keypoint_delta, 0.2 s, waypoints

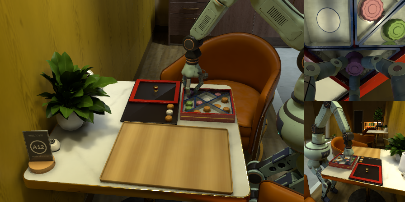R 174 743 1365, 0 100 0, -99 0 -12, 25, tips 0 -20 147, 18 11 146, -18 11 146. Base. Camera 1538, -1 50 86, 100 2 0

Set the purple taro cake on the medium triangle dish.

R500500500485500498515500502t500502499i497498499m504498499
